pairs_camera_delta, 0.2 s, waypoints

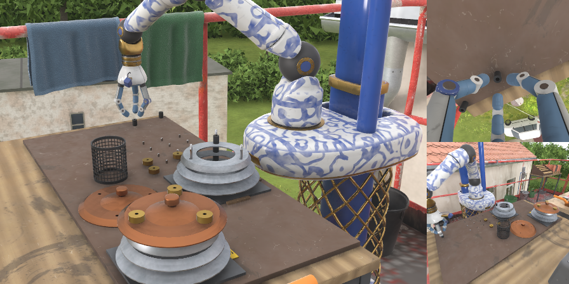R -249 -97 1638, -1 94 35, -87 -18 46, 31, tips 0 -23 146, 21 12 147, -20 11 146. Base. Camera 1361, 0 -93 -36

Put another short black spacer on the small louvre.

position x=+0 y=+5 z=+3 grip=-4 thumb thumb_x=+0 thumb_y=+2 thumb_z=+0 index index_x=-3 index_y=-2 index_z=-1 middle middle_x=+3 middle_y=-1 middle_z=+0 | base forward=+0 left=+0 turn_left=+0.0
